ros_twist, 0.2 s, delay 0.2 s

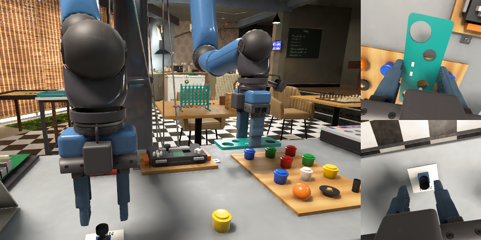R 586 -250 70, 1 -1 -100, -24 -97 1, 42. L 481 122 101, 0 0 -100, -96 26 0, 57. Base. Camera 902 -293 275, -86 45 -22, 46 89 1

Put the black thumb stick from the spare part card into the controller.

right_twist: {linear: {x: -0.002, y: -0.003, z: -0.013}, angular: {x: 0.00, y: 0.00, z: 0.00}}
right_gripper: {position: 0.042}
left_twist: {linear: {x: 0.000, y: 0.000, z: 0.000}, angular: {x: 0.00, y: 0.00, z: 0.00}}
left_gripper: {position: 0.047}
cmd_vel: {linear: {x: 0.000, y: 0.000}, angular: {z: 0.00}}
